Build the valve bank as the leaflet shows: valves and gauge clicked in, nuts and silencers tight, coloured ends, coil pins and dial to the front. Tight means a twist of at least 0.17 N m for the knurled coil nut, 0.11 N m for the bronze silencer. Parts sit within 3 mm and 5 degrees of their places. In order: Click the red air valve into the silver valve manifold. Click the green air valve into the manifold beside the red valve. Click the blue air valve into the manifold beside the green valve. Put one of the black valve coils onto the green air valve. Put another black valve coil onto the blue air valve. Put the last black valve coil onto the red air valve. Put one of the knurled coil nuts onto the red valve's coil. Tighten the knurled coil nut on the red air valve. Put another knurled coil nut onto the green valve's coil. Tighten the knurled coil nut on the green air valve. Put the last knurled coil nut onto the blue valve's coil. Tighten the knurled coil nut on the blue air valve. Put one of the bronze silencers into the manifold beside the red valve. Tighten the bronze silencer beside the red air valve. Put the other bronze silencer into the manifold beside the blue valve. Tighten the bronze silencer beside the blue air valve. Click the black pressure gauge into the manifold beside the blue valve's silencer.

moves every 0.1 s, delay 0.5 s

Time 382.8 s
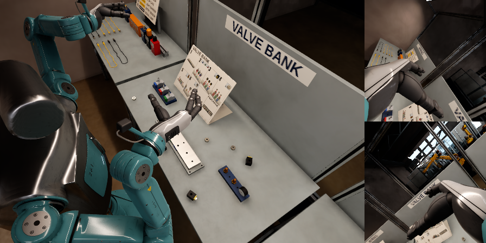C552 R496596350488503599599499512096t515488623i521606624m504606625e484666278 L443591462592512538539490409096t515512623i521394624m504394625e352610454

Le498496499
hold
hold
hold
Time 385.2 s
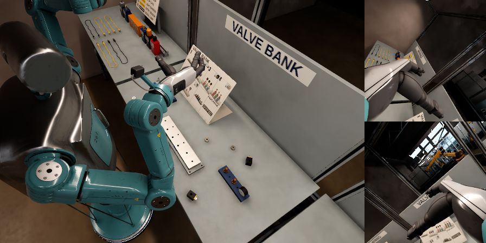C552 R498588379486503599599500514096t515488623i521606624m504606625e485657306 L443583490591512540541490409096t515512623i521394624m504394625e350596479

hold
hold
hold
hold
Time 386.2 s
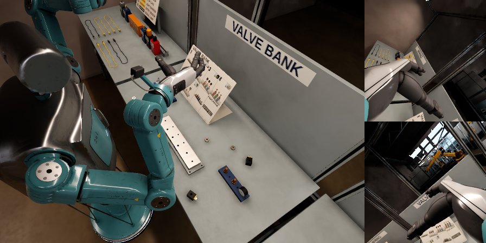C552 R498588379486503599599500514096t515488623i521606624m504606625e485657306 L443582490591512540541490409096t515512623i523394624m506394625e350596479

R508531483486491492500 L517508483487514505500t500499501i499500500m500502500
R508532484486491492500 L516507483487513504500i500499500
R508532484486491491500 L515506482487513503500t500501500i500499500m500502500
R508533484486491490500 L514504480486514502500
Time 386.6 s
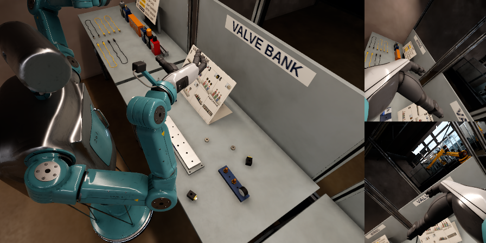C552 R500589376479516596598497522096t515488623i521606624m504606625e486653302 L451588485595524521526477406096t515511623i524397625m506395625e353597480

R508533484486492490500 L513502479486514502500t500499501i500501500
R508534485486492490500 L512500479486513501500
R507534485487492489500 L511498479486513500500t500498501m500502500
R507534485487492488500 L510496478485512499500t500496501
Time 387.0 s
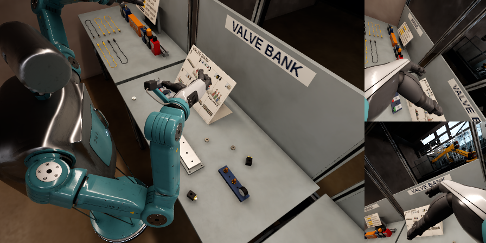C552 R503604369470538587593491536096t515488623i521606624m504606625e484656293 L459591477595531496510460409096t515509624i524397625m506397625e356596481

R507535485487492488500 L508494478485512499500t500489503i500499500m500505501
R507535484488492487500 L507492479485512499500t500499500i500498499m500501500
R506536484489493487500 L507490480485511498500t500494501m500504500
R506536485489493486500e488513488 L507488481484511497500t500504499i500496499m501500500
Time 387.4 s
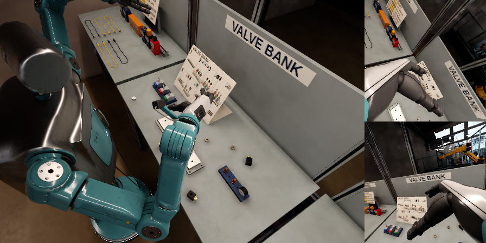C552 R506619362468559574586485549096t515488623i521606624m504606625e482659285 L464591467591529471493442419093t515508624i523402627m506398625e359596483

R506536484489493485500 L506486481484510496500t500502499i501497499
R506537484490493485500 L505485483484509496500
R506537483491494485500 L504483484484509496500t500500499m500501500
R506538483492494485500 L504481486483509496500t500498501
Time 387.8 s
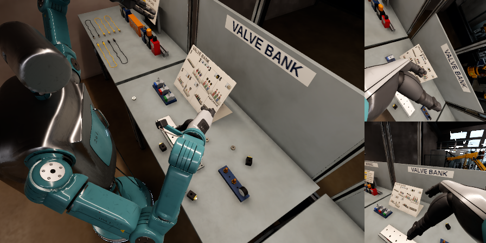C552 R509633355472575561577480560096t515488623i521606624m504606625e479662280 L467588458586520453481428434085t515502626i523403627m506401626e361596483

R506539483492494484500 L504480489483508495500t500490502i499503501m500505500
R506539483493494483500 L504479491483506495500t500499500i500500499m500501500
R506539483493494483500 L503478493482505495500i500502499m500501500
R505541482494495483500 L503477496482505494500
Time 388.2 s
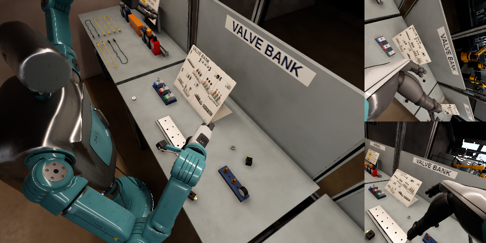C552 R513651347487588545564473572096t515488623i521606624m504606625e471669272 L469580448578500437467415459088t515504625i524401626m507401626e364597485

R505541483495495483500 L503477499482505494500i500501500
R505542482496495482500e467518490 L504477502482504494500t500492501i500503501m500505500
R505543482496495482500e466518493 L504478504482502494500t500499500i500503500m500501500
R505543484497496482500 L504478507482501495500t500496500i500503500m500502499
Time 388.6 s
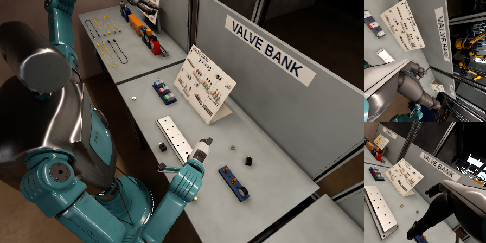C552 R516666340503593536552467579096t515488623i521606624m504606625e464674267 L471572444571481433459411482081t516499626i524402626m507404626e366598486

R504540486498497483500 L504479510482501495500t500488500i500507500m500506499
R502533491499498488500 L504481514481500495500t500502500i500499500m500500499
R501524496499498493500 L505482517481499495500t500495500i500503500m500504500
R500513500 L505484519481499496500t500506499i500498500m500497501
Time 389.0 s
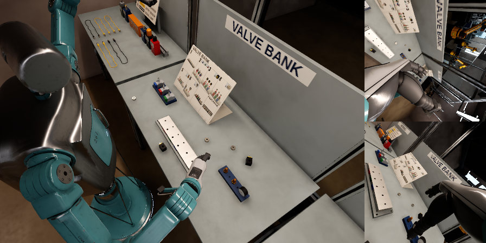C552 R519684332525592532536461585096t515488623i521606624m504606625e451681261 L472561444564457437451413509079t515499625i524404626m507406626e369599487

R500504501500500499500 L505486521482498496500t500503499i500500499m500499501
L505489523482497496500t500504499
L505491525481496497500t500501500i500501500m500501500
L506494528481496498500t500496500m500503499
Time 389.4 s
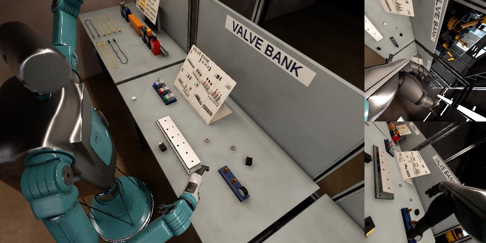C552 R521699327542585531524456587096t515488623i521606624m504606625e438687259 L473551450560437451444423532071t515495626i524408626m507409625e371602488

L507497530482495498500t500498500i500502500m500502500
L507500531482495499500t500495500i500504500m500502500
L506504531482494499500t499500500i500501500
L506508533482494500500
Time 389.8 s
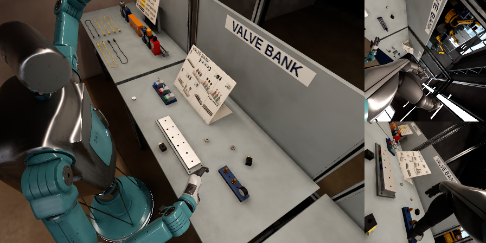C552 R521701327544584531522456587096t515488623i521606624m504606625e436688260 L476544461557421476438440551075t515498624i524408625m507408626e372605490

L506511533482494501500t500501500i500501500
L507515534482493502500i500501500
L507518534482493502500t500499500i500502500m500501500
L506522534482493503500t500495500i500502500m500503500
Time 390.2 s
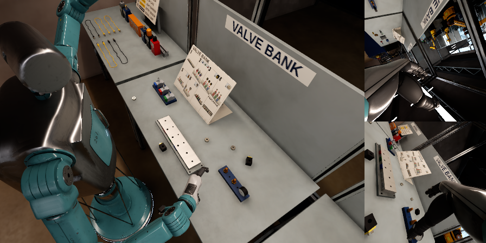C552 R521701327544584531522456587096t515488623i521606624m504606625e436688260 L478544474556417499434454559069t515495625i524411625m507410625e373608491

L506525533482493504500t500499500m500502500
L505528532482493504500t500496500i500502500m500503500
L505532531483493505500t501490500i500506500m500506499
L505536529483494506500t500499500i500501500m500501500
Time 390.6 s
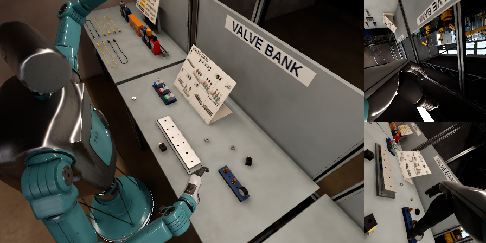C552 R521701327544584531522456587096t515488623i521606624m504606625e436688260 L481550491556422529427472563069t515495625i524411626m507411625e372613492

L504538528483494506500t500494500i500504500m500504500
L503542526483494507500t500505500i500498500m500498501
L503544525483494508500t500503500i500499500m500499500
L502546522484494508500
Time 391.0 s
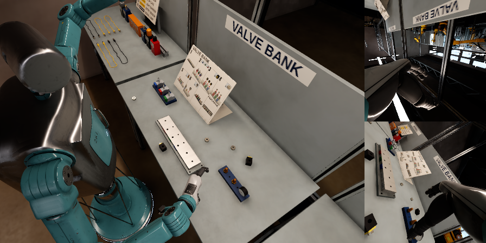C552 R521701327544584531522456587096t515488623i521606624m504606625e436688260 L483561505555434551423483561064t515492625i524413626m507413625e371614492

L501547520484494508500t500501500i500501500m500500499
L501548516484495509500i500501500m500501500
L500550514485496509500t500499500m500502500
L499550511485497509500t500495500i500502500m500503500
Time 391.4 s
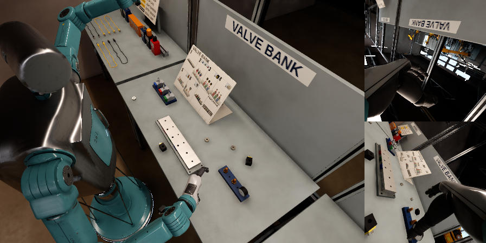C552 R521701327543584531522456587096t515488623i521606624m504606625e436688260 L484579517555455570419490558057t515489625i524416626m507416626e369618492

L498551509485497509500t500499500m500501500
L497551506485497510500t500496500i500502500m500502500
L496548504487498510500t500501500i500501500m499500500
L497529502492499506500m499500500
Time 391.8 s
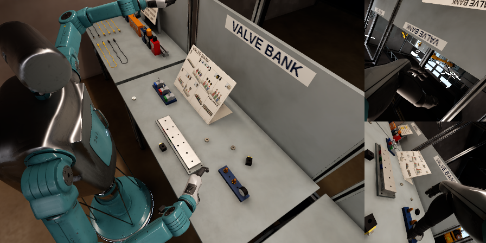C552 R521701327543584531522456587096t515488623i521606624m504606625e436688260 L484600526553480582416493553060t515491625i524416626m507416625e369622493

L499511501m500499500
hold
Li500499500
hold
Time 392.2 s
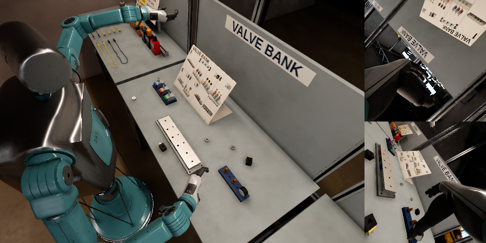C552 R521701328543584531522456587096t515488623i521606624m504606625e436688260 L483623529551505586414493551055t515488625i524418626m507418625e368628493

hold
R499501500 L498520500494499504500t500498500i500501500m500501500e499500501
L496541499488499508500t500493500i500504500m500503500
L494552497485499510500t500498500i500501500m500501500
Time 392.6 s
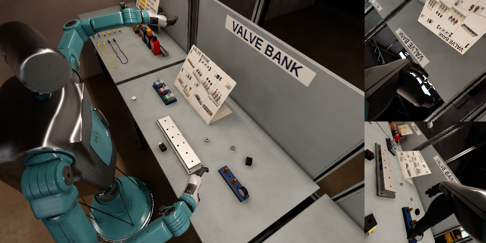C552 R521701327544584531522456587096t515488623i521606624m504606625e436688260 L483629529550511586414493551056t515489625i524418626m506417625e368632493

R500500501 L493551495485500510500t500491499i500505500m500505500
L492551492486501510500t500502500i500500499m500501500
L492550489486501510500t500502500i500501500
L491550487486501510500i500499500
L491548486486502510500t500501500m500501500
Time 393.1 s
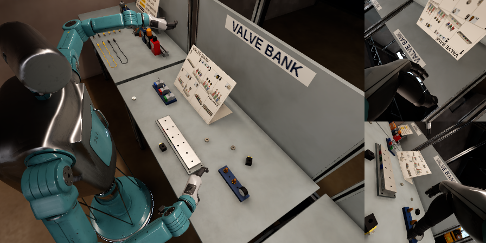C552 R521702327543584531522456587096t515488623i521606624m504606625e436688260 L481640529548524584414492551052t515486625i524419626m506419625e368634493

L490548484485503510500m500501500
L489547481485503509500m501500500
L487546479485503509500t500495500i500502500m500502500e501501500
L487544477485504509500t500498500m500501500e499515498
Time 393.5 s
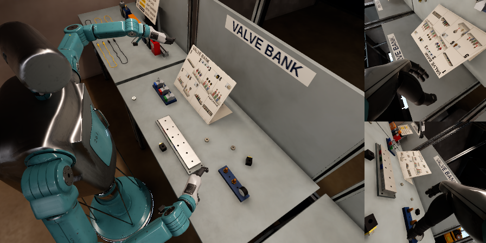C552 R521702328544584531522456587096t515488623i521606624m504606625e436688260 L478660526544545578416491553049t515485625i524421625m506421625e367637493

L487542475485505509500t500495500i500503500m500503500
L486542473485506509500t500500499m500501500
R500500500 L485540471484507509500i500501500
L485538472485507507500t500501500
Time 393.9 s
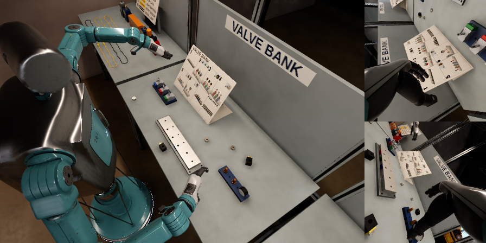C552 R521702328544584531522456587096t515488623i521606624m504606625e436688260 L474682518539566564419491558050t515486625i524420625m506421625e367637493

L491533483493510502500
L498529495502514496500
L502527501506515492500
L502525502506514492500
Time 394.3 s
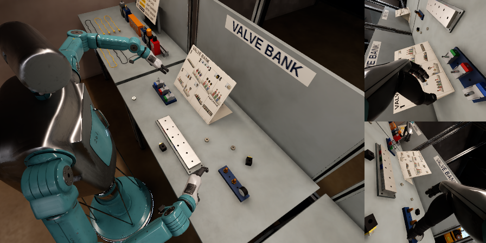C552 R521702328544584531522456587096t515488623i521606624m504606625e436688260 L468701507533583545424495565044t515482625i524423625m507423625e367644492

L501522501504511494500
L501517501503507496500
L500510501502503498500
L500503500501501499500
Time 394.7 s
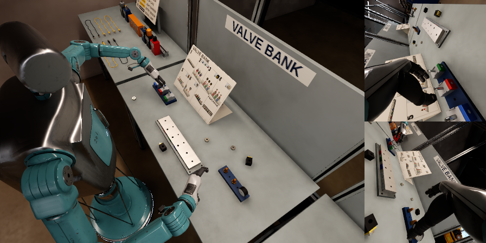C552 R521702328543584531522456587096t515488623i521606624m504606625e436688260 L464716498536588530435500576045t515483625i524423625m507423625e367656488

hold
L500500500
hold
L501503501
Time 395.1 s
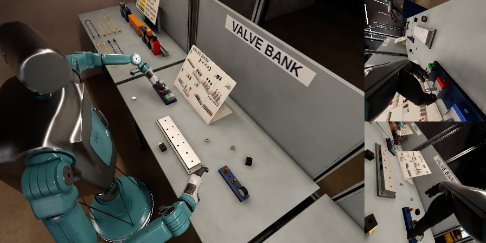C552 R521702328543584531522456587096t515488623i521606624m504606625e436688260 L466725499549583529448500586045t515483625i524423625m507423625e368667484

L503507502
L505512503
L507516504
L507516503
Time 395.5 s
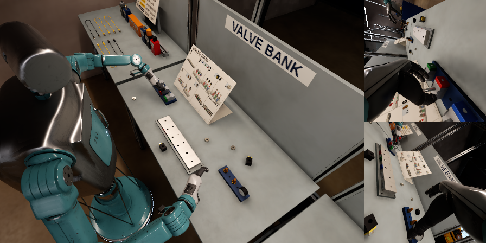C552 R521702328544584531522456587096t515488623i521606624m504606625e436688260 L466726499550582529449500586045t515483625i524423625m507423625e368668483

L505514503t500497500i500503500m500503500
L503510502t500495500i500505500m500505500
L502506501t500495500i500505500
Lt500495500i500505500m500505500
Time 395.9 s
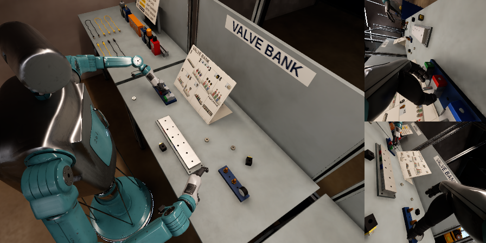C552 R521702328543584531522456587096t515488623i521606624m504606625e436688260 L468731500549582529449500586045t515483625i524423625m507423625e371671481

Lt500495500i500505500m500505500
Lt500495500i500505500m500505500
Lt499500500i500501500m500501500
Lt501486496i499507498m499506498
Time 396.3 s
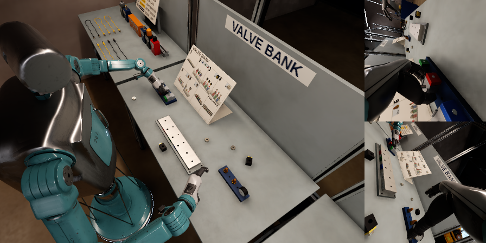C552 R521702328543584531522456587096t515488623i521606624m504606625e436688260 L469735501550582529449500586037t515479625i524427625m507427625e375674480

Lt502471490i498514496m499513495
Lt504461483i498519493m499518492
L500497500t504463484i498519494
L500494500t504463484i498521493m499519492
L500488500
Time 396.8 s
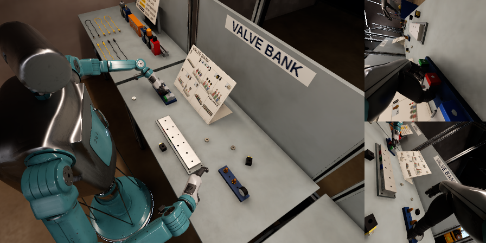C552 R521702328544584531522456587096t515488623i521606624m504606625e436688260 L469735501550582529449500586031t515477625i524431626m507430626e375674480

L500481500
L500470500
L500460498e491475514
L502455491e490471515
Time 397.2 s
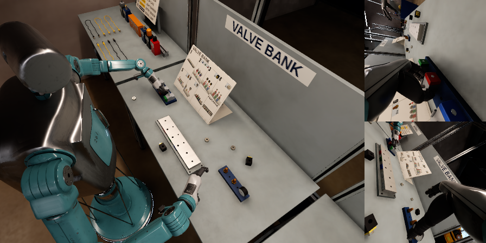C552 R521702328543584531522456587096t515488623i521606624m504606625e436688260 L469735501549582529449500586027t516474624i524431625m506431625e375674480

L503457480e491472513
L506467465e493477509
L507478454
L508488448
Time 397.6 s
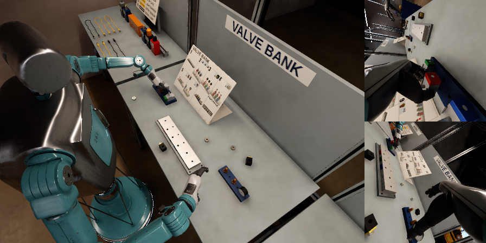C552 R521702328543584531522456587096t515488623i521606624m504606625e436688260 L469727501549582529449500586027t515474624i524431625m506431625e372670482

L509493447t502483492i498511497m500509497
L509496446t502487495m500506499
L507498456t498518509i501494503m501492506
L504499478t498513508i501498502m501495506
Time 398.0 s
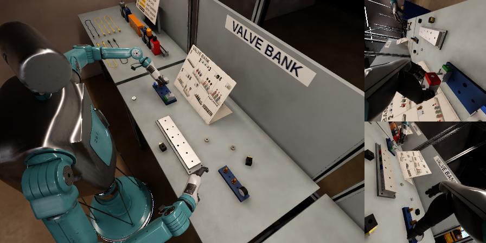C552 R521702328544584531522456587096t515488623i521606624m504606625e436688260 L471710493549582530449500586027t515474624i525431625m506431625e368658488

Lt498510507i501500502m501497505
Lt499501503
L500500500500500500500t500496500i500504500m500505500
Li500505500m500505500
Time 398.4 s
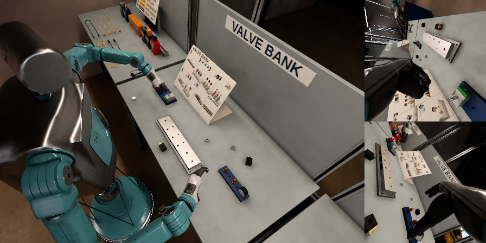C552 R521702328543584531522456587096t515488623i521606624m504606625e436688260 L475706470549582530449500586000t517448616i523444623m505448619e371659488

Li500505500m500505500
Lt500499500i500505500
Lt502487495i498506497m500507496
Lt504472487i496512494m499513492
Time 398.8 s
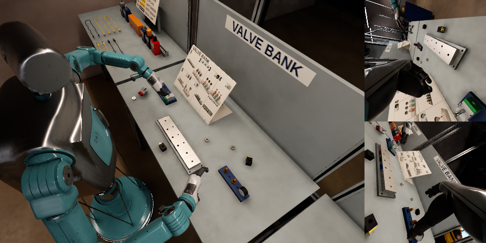C552 R521702328544584531522456587096t515488623i521606624m504606625e436688260 L476706465549582529449500586001t515460625i524442626m506444626e372662487

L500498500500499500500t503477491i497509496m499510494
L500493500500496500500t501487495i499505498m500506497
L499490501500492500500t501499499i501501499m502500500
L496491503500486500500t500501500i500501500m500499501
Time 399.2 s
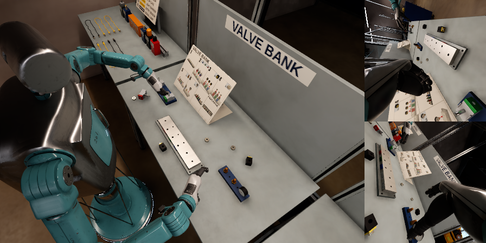C552 R521702328544584531522456587096t515488623i521606624m504606625e436688260 L476706465549582530449500586000t515458624i524447626m506448626e372662487

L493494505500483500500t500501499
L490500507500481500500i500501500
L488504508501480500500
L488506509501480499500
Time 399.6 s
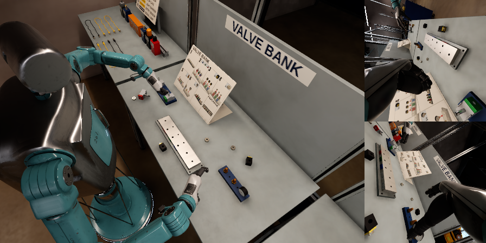C552 R521702328543584531522456587096t515488623i521606624m504606625e436688260 L476704465548582531446500584000t516453623i524447625m506450625e372661487

L489506509500481499500
L489507509500481500500
L489508509501480501500m500499500
L489507508501480500500t499503501i500498500m500496500
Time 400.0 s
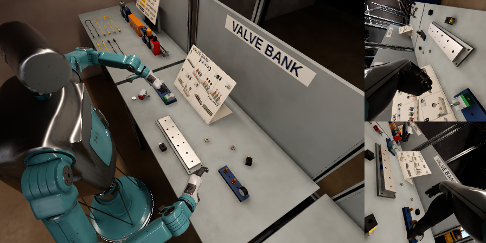C552 R521702328543584531522456587096t515488623i521606624m504606625e436688260 L473702467540582541429500570000t516455623i524447626m506450625e369663486

L489508508500481500500t499508501i500496500m500493500
L489508509500481500500t499514501i501490501m500488501
L489508509501480500500t499508500i500496500m500494500
L490508509501480500500t500509500i499493500m500492500
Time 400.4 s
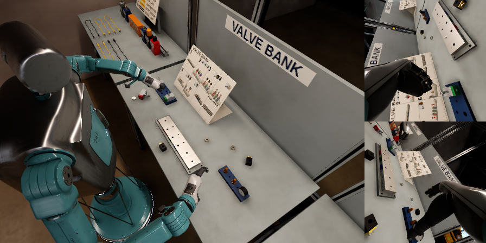C552 R521702328543584531522456587096t515488623i521606624m504606625e436688260 L466705472525581552410500544000t516456623i525447625m506450625e365674478

L490508509500481500500t500504501i499497500m500497500
L490509509500481501500t500508501i499492500m501492500
L490508509501481501500t500504501i500496500m501496500
L490508509501481500500t500508500i500492500m501492500
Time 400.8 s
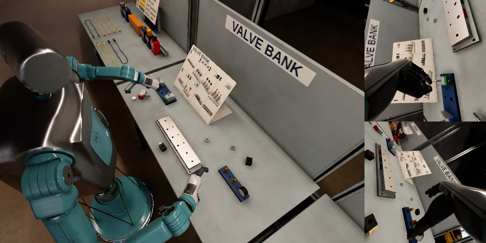C552 R521702328544584531522456587096t515488623i521606624m504606625e436688260 L462708475511581557402500520004t515462624i525443626m506443625e365680473

L489509509500480500500t500502500i500498500m500498500
L489509510500480500500t500507500i500493500m500494500
L490508510501481501500t500502500i500498500m500498500
L490508510501481501500t500507500i500493500m500493500
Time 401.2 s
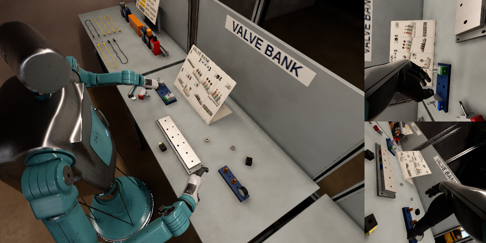C552 R521702328544584531522456587096t515488623i521606624m504606625e436688260 L456712480492581558401500487022t515472625i524435626m506435625e368689464

L490509510500481500500t500502500i500498500m500498500
L490509510500481500500t500507500i500493500m500493500
L490509510501481501500t501502500i500498500m500498500
L490510510501480501500t501507500i500493500m500493500
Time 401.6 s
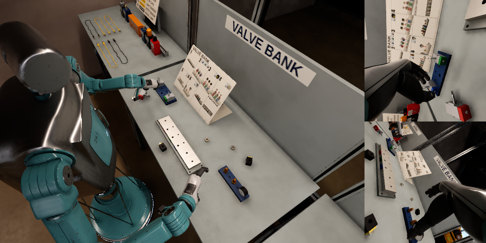C552 R521702328544584531522456587096t515488623i521606624m504606625e436688260 L451716483478581554407500462031t515476625i524430626m506430625e370693460

L490510510500480500500t500502500i500498500m500498500
L490510510500481500500t500507500i500493500m500493500
L491512509500482500500t500511500i500490500m500490500
L494513507500482500500t500513500i500488500m500488500
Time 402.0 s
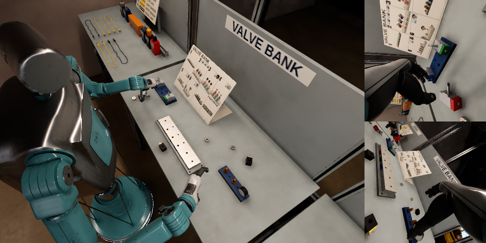C552 R521702328544584531522456587096t515488623i521606624m504606625e436688260 L446719487463581546422499438041t515481625i524425626m507425625e374696455

L496513505501484501500
L499513502501489501500
L500510500500493500500
L500505500
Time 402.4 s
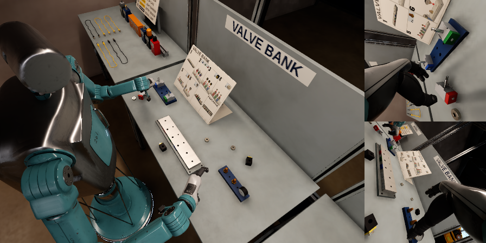C552 R521702328544584531522456587096t515488623i521606624m504606625e436688260 L441724491450581531446499416055t515488625i524418626m507418626e381699450

hold
hold
hold
L499503500
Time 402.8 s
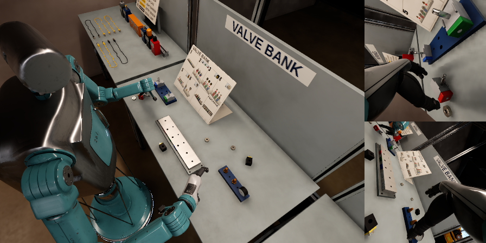C552 R521702328543584531522456587096t515488623i521606624m504606625e436688260 L439730493444580521465499406076t515499625i524408626m507408626e387700447

L498506501
L496511502500499501500
L494514503
L494515502500499501500
L495513502
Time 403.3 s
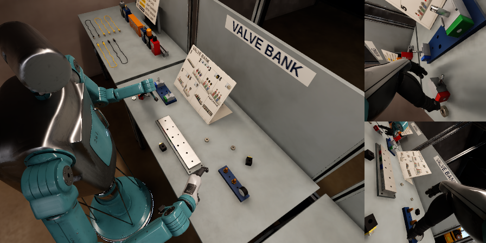C552 R521702328544584531522456587096t515488623i521606624m504606625e436688260 L439730493444580520466499406077t515499625i524408626m507407626e387700447

L497509501500499500500
L498505501
L499503500
L499501500
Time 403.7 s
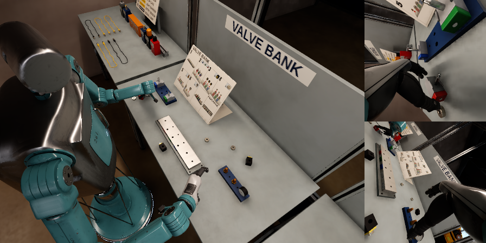C552 R521702328543584531522456587096t515488623i521606624m504606625e436688260 L437735493443580519467499406077t515499625i524408626m507407626e385700447

hold
Lt500498500i500501500m500503500
Lt500496500i500503500m500505500
hold
